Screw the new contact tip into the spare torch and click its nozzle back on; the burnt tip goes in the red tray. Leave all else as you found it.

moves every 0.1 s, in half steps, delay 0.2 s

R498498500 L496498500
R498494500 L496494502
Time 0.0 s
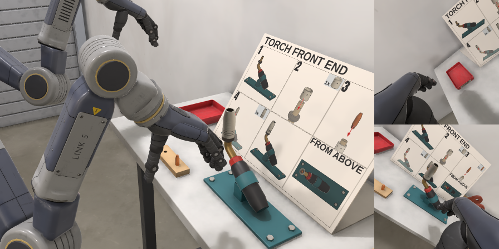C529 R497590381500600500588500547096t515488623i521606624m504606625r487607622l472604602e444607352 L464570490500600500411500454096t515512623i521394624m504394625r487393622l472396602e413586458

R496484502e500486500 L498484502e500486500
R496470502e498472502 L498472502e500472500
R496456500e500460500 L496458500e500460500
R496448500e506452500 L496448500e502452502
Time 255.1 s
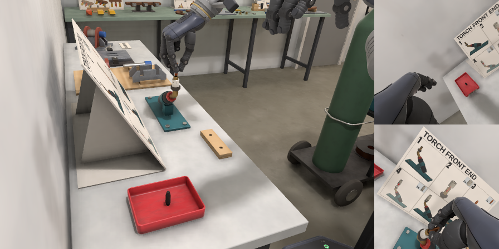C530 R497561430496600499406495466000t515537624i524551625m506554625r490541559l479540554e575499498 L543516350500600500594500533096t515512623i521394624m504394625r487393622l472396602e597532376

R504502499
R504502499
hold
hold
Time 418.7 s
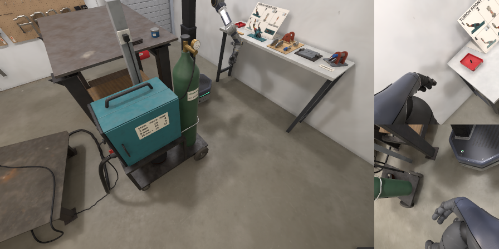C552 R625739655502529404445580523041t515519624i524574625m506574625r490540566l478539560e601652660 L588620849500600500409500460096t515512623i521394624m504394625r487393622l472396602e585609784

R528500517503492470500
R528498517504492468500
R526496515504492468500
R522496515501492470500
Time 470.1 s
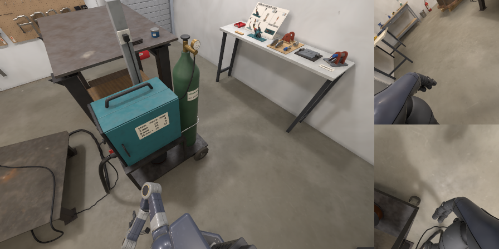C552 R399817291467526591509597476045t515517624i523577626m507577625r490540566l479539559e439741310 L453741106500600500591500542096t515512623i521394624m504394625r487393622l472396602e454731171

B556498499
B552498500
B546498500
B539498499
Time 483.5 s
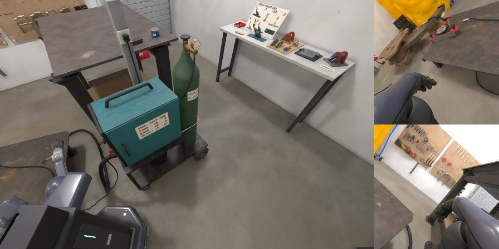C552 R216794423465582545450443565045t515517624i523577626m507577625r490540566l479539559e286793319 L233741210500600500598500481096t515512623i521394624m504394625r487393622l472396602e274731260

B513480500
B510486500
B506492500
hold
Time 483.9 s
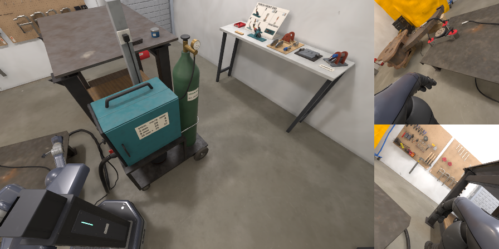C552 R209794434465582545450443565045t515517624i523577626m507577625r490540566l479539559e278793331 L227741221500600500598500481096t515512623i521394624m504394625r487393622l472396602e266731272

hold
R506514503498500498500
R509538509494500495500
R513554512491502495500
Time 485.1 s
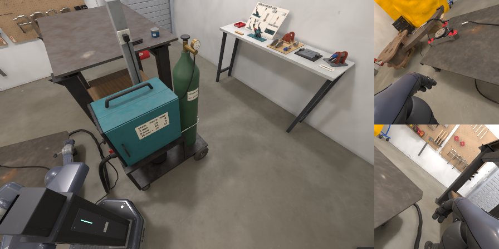C552 R216826441477593530446462575045t515517624i523577626m507577625r490540566l479539559e279794338 L226741222500600500598500481096t515512623i521394624m504394625r487393622l472396602e265731274

R528586517485502490500
R525578513487502490500
R523570507487502490500
R522558505489502493500
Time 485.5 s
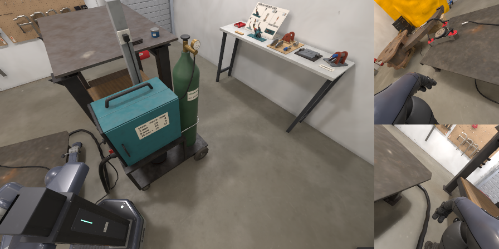C552 R222847444486597519444476579045t515517624i523577626m507577625r490540566l479539559e279792345 L226741222500600500598500481096t515512623i521394624m504394625r487393622l472396602e265731274

R522550505491502493500
R518540504493502493500
R514534502494502495500
R508518501
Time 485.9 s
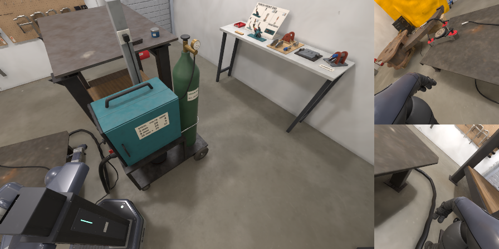C552 R227860445492599511444487582045t515517624i523577626m507577625r490540566l479539559e279789352 L226741222500600500598500481096t515512623i521394624m504394625r487393622l472396602e265731274

R504504498498500500500
hold
hold
hold
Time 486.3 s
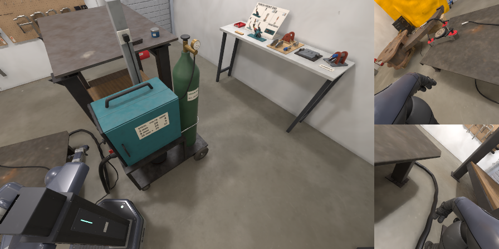C552 R228864445494599508444489582045t515517624i523577626m507577625r490540566l479539559e280787356 L226741222500600500598500481096t515512623i521394624m504394625r487393622l472396602e265731274

hold
R500498500
R500498502
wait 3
R500496496 B501499500
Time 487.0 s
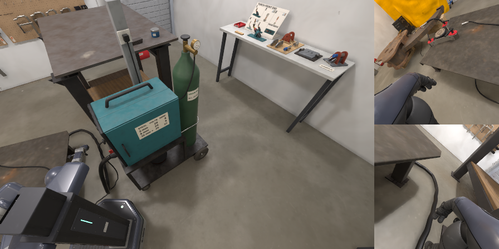C552 R228864445494599508444490582045t515517624i523577626m507577625r490540566l479539559e280787356 L226741222500600500598500481096t515512623i521394624m504394625r487393622l472396602e265731274

R501496494 B501498499
R501498490 B502497498
R502498486500498500500 B503495498
R500500482 B504494497
R501500478 B504492496
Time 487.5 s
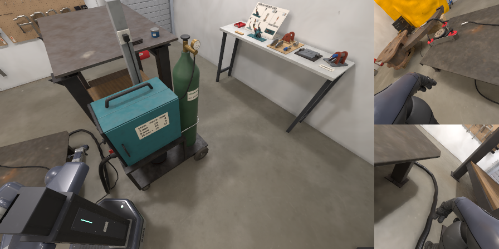C552 R228863445493599508445489583045t515517624i523577626m507577625r490540566l479539559e279788356 L225741223500600500598500481096t515512623i521394624m504394625r487393622l472396602e264731275

R501496474500498500500 B505491496
R501498472e499514470 B506490496
R501498470500498500500e500514468 B507489495
R500498468 B507488494
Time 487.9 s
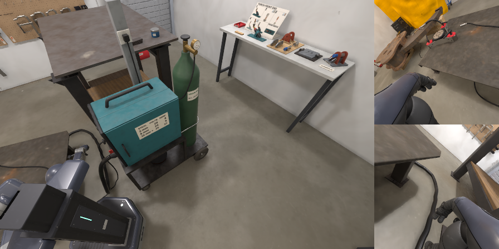C552 R228863445494599508444490582045t515517624i523577626m507577625r490540566l479539559e279791354 L223741228500600500598500480096t515512623i521394624m504394625r487393622l472396602e263731279

R500498464500498500500 B508487493
R500498464500496500500 B508487493
R500498464500496500500 B508487493
R500498462 B508486494
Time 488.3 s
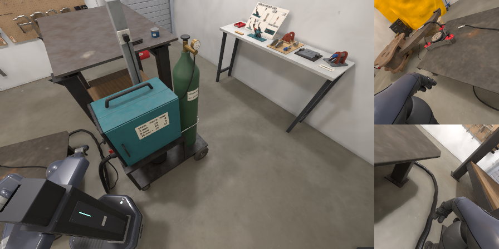C552 R228863445494599509445489583045t515517624i523577626m507577625r490540566l479539559e279794353 L219741235500600500598500478096t515512623i521394624m504394625r487393622l472396602e260731286

R500498462500498500500 B508486494
R500500462500496500500 B508487493
R500498464 B508487493
R500498466500498500500 B508487494
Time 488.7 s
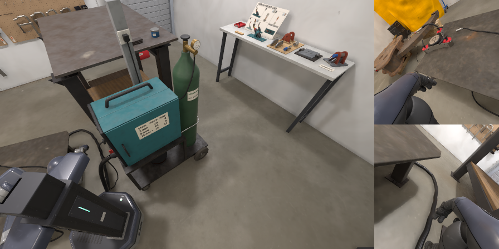C552 R228864445494599509444489582045t515517624i523577626m507577625r490540566l479539559e281798353 L215741243500600500597500476096t515512623i521394624m504394625r487393622l472396602e257731294

R502498468500498500500 B507488494
R501498470500498500500 B506490495
R501498474500498500500 B506491495
R501498478500498500500 B505492496
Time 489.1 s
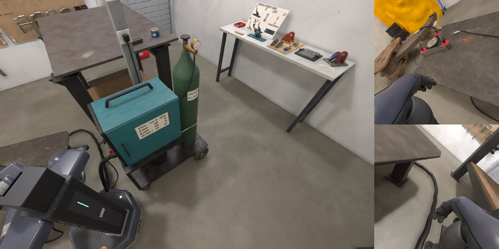C552 R228864446494599509445489582045t515517624i523577626m507577625r490540566l479539559e284801354 L211741251500600500597500474096t515512623i521394624m504394625r487393622l472396602e254731301

R500498480 B504493497
R500498484 B503494497
R501498490500498500500 B503495498
R501498492
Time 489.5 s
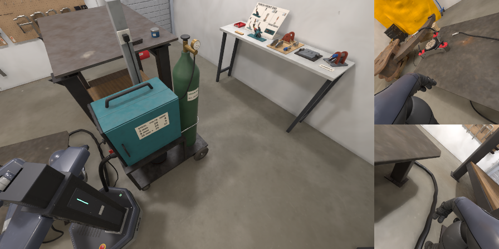C552 R228864445494599509445489582045t515517624i523577626m507577625r490540566l479539559e286802354 L209741257500600500596500473096t515512623i521394624m504394625r487393622l472396602e252731306

hold
hold
hold
hold
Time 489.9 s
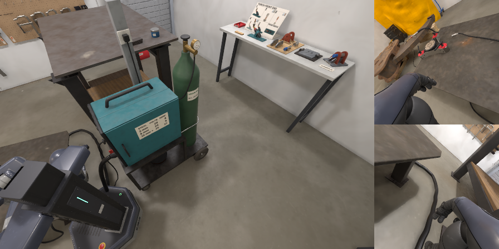C552 R228864445494599509444489582045t515517624i523577626m507577625r490540566l479539559e287803355 L208741258500600500596500473096t515512623i521394624m504394625r487393622l472396602e251731307

hold
Rt500497501i500504501m499495498
Rt499488501i497514501m498483488
Rt500478501i495523500m499470471
Rt500475498i494523497m500475461
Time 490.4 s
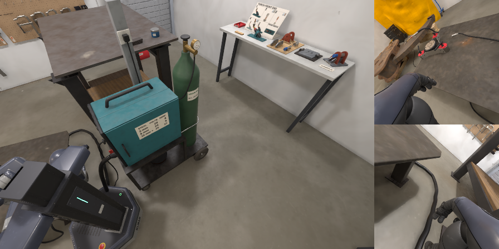C552 R228863445494599509444489582045t515517624i523577626m506576625r490540566l479539559e287803355 L208741258500600500596500473096t515512623i521394624m504394625r487393622l472396602e251731307

Rt500482497i494515496m502485463
Rm501495481
Rm501499491
Rm500500497
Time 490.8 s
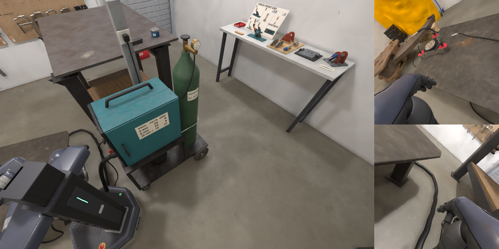C552 R228863445494599509444489582067t515491624i517601625m506545584r490540566l479539559e287803355 L208741258500600500596500473096t515512623i521394624m504394625r487393622l472396602e251731307

hold
Rm500500499
Rt500504501i500499500
R506502487498498498500t500509501i500496500
R514508469493496493500t500509501i500497500
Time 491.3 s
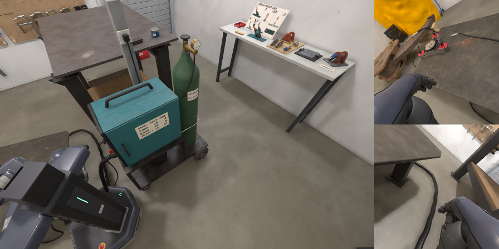C552 R228863445494599509444489582070t515488623i515601625m506544575r490540566l479539559e287803355 L208741258500600500596500473096t515512623i521394624m504394625r487393622l472396602e251731307

R523512454489494491500
R530514447487494490500
R535516438483492488500i500504498
R541518426482490486500t500501500i500507498
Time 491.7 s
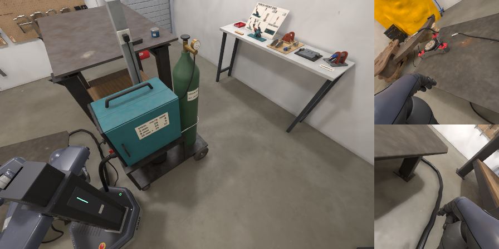C552 R232866438499600503441497581056t515497624i515593627m506544575r490540566l479539559e290804353 L208741258500600500596500473096t515512623i521394624m504394625r487393622l472396602e251731307

R546520417480490484500t500506501i500503499m500500498r500500499l500500499
R551520411478488481500t500500501i500504498m500500499r500499500l501500500
R551518411478488481500l500500501
R548512415478490483500t500497500i500504498m500500501r500500501l500500501
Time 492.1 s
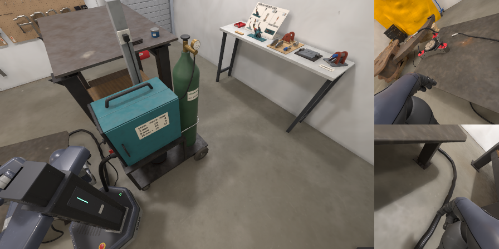C552 R240870423509599491437512576055t515499624i515594627m506544574r490540566l479539559e302805349 L208741258500600500596500473096t515512623i521394624m504394625r487393622l472396602e251731307

R545508423482492486500i500504498
R542504434483492486500i500504498
R536502446485492488500i500504498
R529502455487494490500t500502500i500506498r500500499
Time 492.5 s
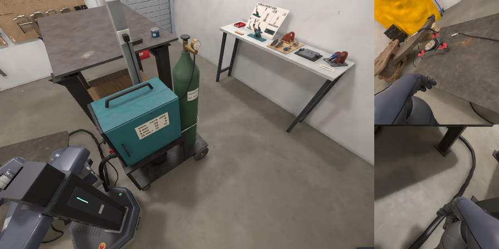C552 R251873404523595478434531568056t515498625i515593627m506544574r490540566l479539560e316805348 L208741258500600500596500473096t515512623i521394624m504394625r487393622l472396602e251731307

R520502470t500506501i500501500m500500498r500500498l500500498
R508500487496498498500t500511501i500496501m500500497r500500497l501500497
Rt500510501i500495501m500500497r500500497
Rm500500497r500500497l501501497
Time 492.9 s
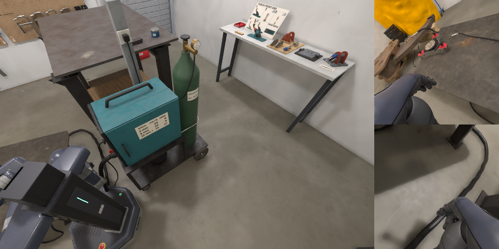C552 R258873394530591472434542562053t515501625i515593627m506544573r490540565l479539559e323804348 L208741258500600500596500473096t515512623i521394624m504394625r487393622l472396602e251731307

Rt500504500i500497500m500500497r500500497
Rm500500497r500500497l500500498 B503497497
Ri500499500m500500497r500500497l500500498 B511489491
Rt500487498i500509497m500500505r500500502l500500502 B520478483
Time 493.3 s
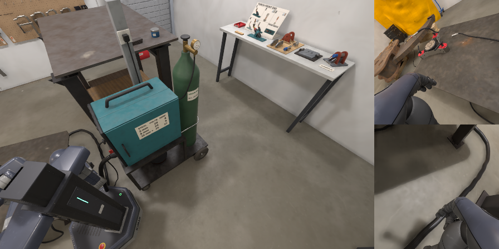C552 R258873394531591471434542562041t515510626i515587628m506544569r491540561l479540556e322804348 L208741258500600500596500473096t515512623i521394624m504394625r487393622l472396602e251731307

Rt500487499r500499504l500500503 B529469475
Rt500489499 B535462470
Rm500500502l500500502 B539458466
Rr500500502l500500502 B541456464
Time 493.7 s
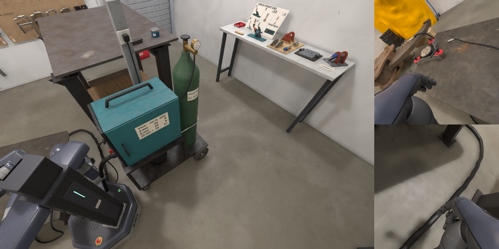C552 R256873406529591470437542565052t515502625i515593626m506544572r491540562l479540556e318804357 L199741273500600501595500468096t515512623i521394624m504394625r487393622l472396602e245731320

B540456464
Rr499501501 B537459467
Rr499501501 B532465472
B526472478
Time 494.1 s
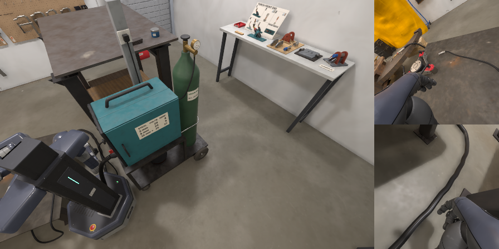C552 R253873437526590466445543572057t515498625i515596625m506544574r491539565l479539559e309804378 L180741312500600500590500457096t515512623i521394624m504394625r487393622l472396602e233731349

B518481484
B508492492
hold
hold
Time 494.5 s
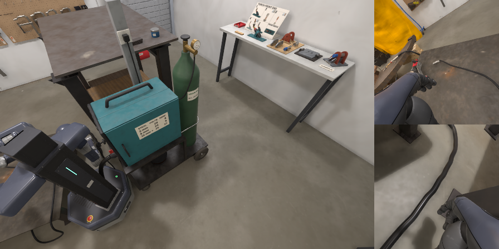C552 R253873454524590464449543575057t515498625i515596625m506544574r490540566l479540559e305804393 L173741333500600500587500451096t515512623i521394624m504394625r487393622l472396602e227731369

hold
hold
hold
R500498500
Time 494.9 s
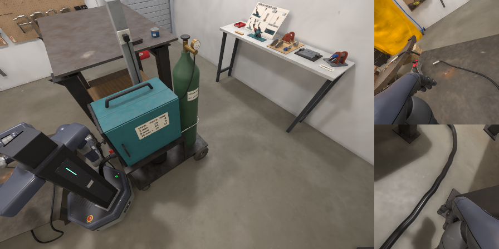C552 R253873453524591465449542575057t515498625i515596625m506544574r490540566l479540559e305804393 L173741332500600500587500452096t515512623i521394624m504394625r487393622l472396602e227731370

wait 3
R500504500 L500504498
R500514500e500516500 L500514498e500516500
R500528500e500532500 L502528498e500530500
R500538498e500540500 L502540500e500540500
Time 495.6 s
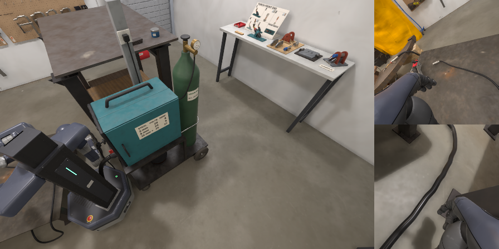C552 R253874453524591465449542575057t515498625i515596625m506544574r490540566l479540559e304804393 L173741332500600500587500452096t515512623i521394624m504394625r487393622l472396602e227731370

R500546498e498540500 L500548500e502546500
R502548500e498540500 L500548498e502546500
R502542500e500540500 L502542498e500542500
R500538500e500540500 L502538498e500540500
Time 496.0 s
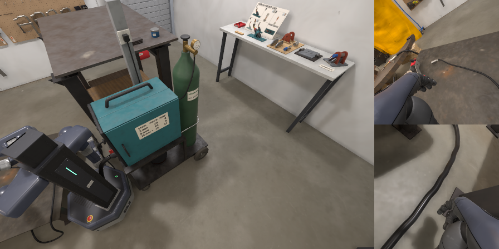C552 R253882453524591465449542575057t515498625i515596625m506544574r490540566l479540559e304812393 L173750332500600500587500452096t515512623i521394624m504394625r487393622l472396602e227739370

R500538500e500540500 L502538498e500540500
R500538500e500540500 L500538498e500540500
R500538500e500540500 L500538498e500540500
R500538500e500540500 L500538498e500540500
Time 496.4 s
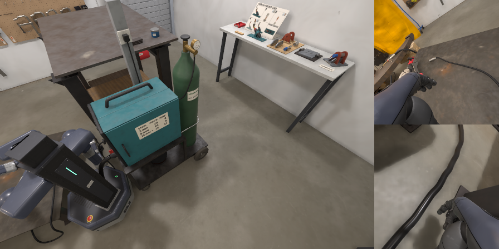C552 R253891453524591465449542575057t515498625i515596625m506544574r490540566l479540559e304821394 L173759332500600500587500452096t515512623i521394624m504394625r487393622l472396602e227749370

R500538498e500540500 L502538498e500540500
R500538498e500540500 L502538500e500540500
R500538500e500540500 L500540500e500542500
R500538500e500540500 L500538498e500540500
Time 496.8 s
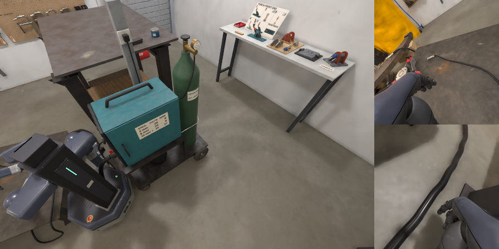C552 R253900453524591465449542575057t515498625i515596625m506544574r490540566l479540559e304830394 L173768332500600500587500452096t515512623i521394624m504394625r487393622l472396602e227757370

R500536500e500540500 L500536498e498538500
R500528500e502540500 L500528498e498532500
R500516500e502530500 L502518498e498522500
Re500512500
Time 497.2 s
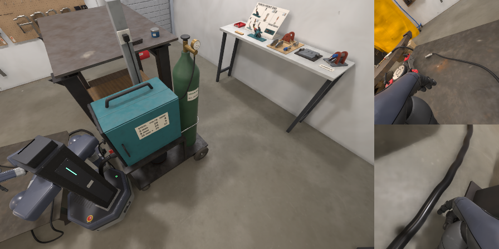C552 R253909453524591465449542575057t515498625i515596625m506544574r490540566l479540559e304839394 L173777332500600500587500452096t515512623i521394624m504394625r487393622l472396602e227766370

hold
hold
hold
L500500500
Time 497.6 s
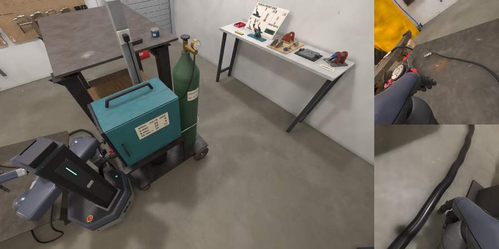C552 R253911453524591465449542575057t515498625i515596625m506544574r490540566l479540559e305842394 L173779332500600500587500452096t515512623i521394624m504394625r487393622l472396602e227769370

R504500502
R513500508
R523500513
R529500513
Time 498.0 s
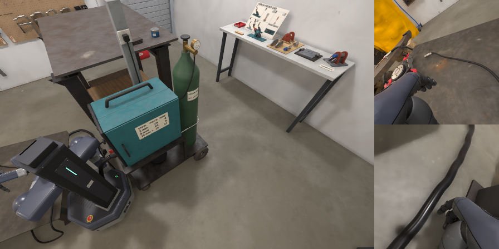C552 R254911454523591465449542575057t515498625i515596625m506544574r490540566l479540559e305842393 L173779332500600500587500452096t515512623i521394624m504394625r487393622l472396602e227769370

R534500516
R540500521
R543500525
R545498527
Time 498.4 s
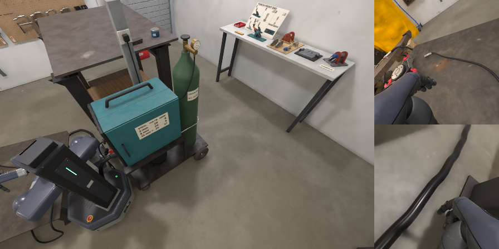C552 R259911456523591465449542575057t515498625i515596625m506544574r490540566l479540559e305842393 L173779332500600500587500452096t515512623i521394624m504394625r487393622l472396602e227769370

R545498525
R547500526
R547498528
R545496531
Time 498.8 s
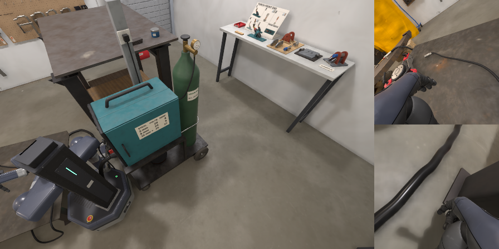C552 R270911463523591465449542575057t515498625i515596625m506544574r490540566l479540559e303842392 L173779332500600500587500452096t515512623i521394624m504394625r487393622l472396602e227769370

R545496531
R547500532
R539500527
R518500514
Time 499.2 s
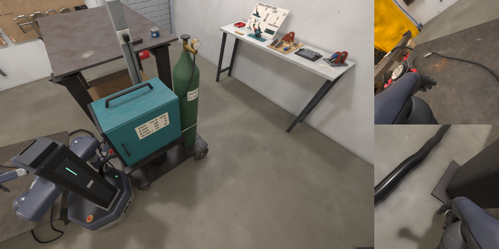C552 R280911470523591464449542575057t515498625i515596625m506544574r490540566l479540559e295843394 L173779332500600500587500452096t515512623i521394624m504394625r487393622l472396602e227769370

hold
hold
hold
hold
R521498512
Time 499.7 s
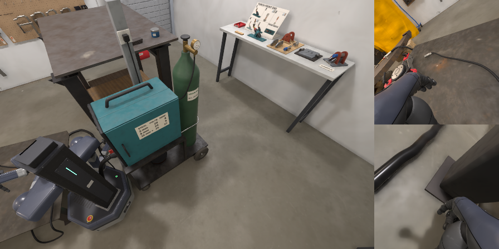C552 R284911472523591465449542575057t515498625i515596625m506544574r490540566l479540559e289844397 L173779332500600500587500452096t515512623i521394624m504394625r487393622l472396602e227769370

R539500525
R543500529
R543500531
R542498533
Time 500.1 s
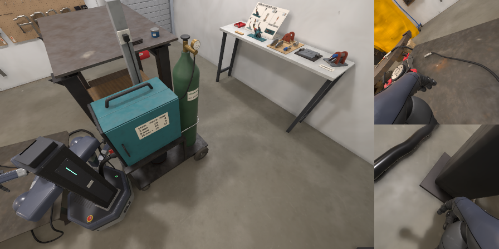C552 R289911476523591464449542575057t515498625i515596625m506544574r490540566l479540559e284843400 L173779332500600500587500452096t515512623i521394624m504394625r487393622l472396602e227769370

R543496531
R543494531
R542494533
R537496528
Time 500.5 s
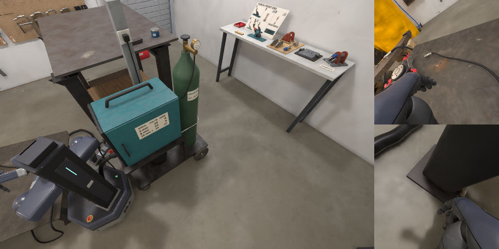C552 R299911483523591464449542575057t515498625i515596625m506544574r490540566l479540559e276841412 L173779332500600500587500452096t515512623i521394624m504394625r487393622l472396602e227769370

R531498524
R524498521
R518500516
R511500509
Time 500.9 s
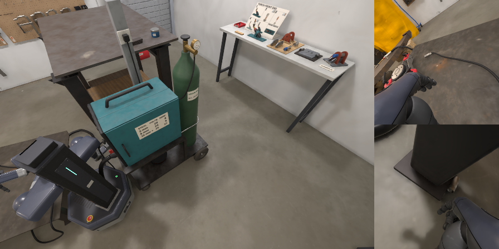C552 R307911489523591464449542575057t515498625i515596625m506544574r490540566l479540559e275838423 L173779332500600500587500452096t515512623i521394624m504394625r487393622l472396602e227769370

hold
hold
hold
hold
hold
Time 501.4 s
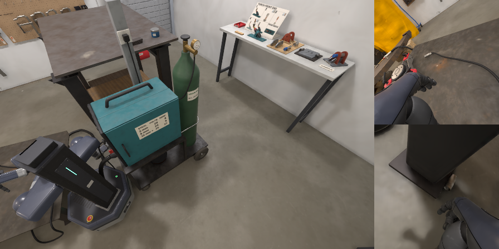C552 R309911491524591465449542575057t515498625i515596625m506544574r490540566l479540559e276837427 L173779332500600500587500452096t515512623i521394624m504394625r487393622l472396602e227769370

hold
R498500498
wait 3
R497498508504500502500
R492498515507500505500
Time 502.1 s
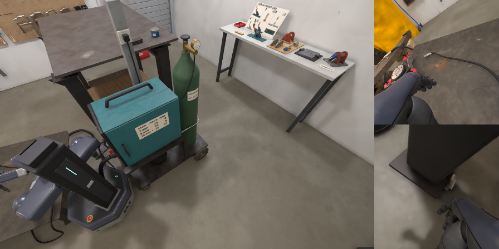C552 R308911491524591465449542575057t515498625i515596625m506544574r490540566l479540559e276837426 L173779332500600500587500452096t515512623i521394624m504394625r487393622l472396602e227769370

R488500519509500507500
R484502520509500507500
R481502526511498507500
R478500532515498510500
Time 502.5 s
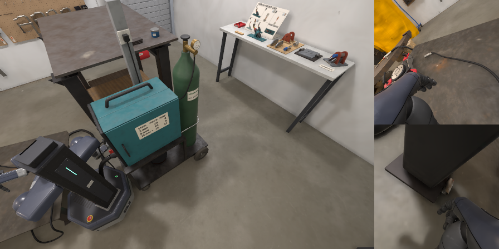C552 R306912494520593469448537577057t515498625i515596625m506544574r490540566l479540559e276837427 L173779332500600500587500452096t515512623i521394624m504394625r487393622l472396602e227769370

R478500534515500510500
R476502531515500510500e492492513
R476502531515500510500e494492513
R478502534515498510500
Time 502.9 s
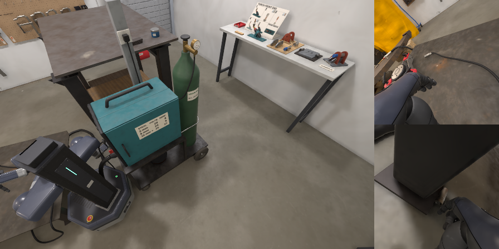C552 R301912501514597479445525580057t515498625i515596625m506544574r490540566l479540559e275836429 L173779332500600500587500452096t515512623i521394624m504394625r487393622l472396602e227769370

R478504532515498510500
R476506531515500510500
R476506531513500510500
R474506533513500510500
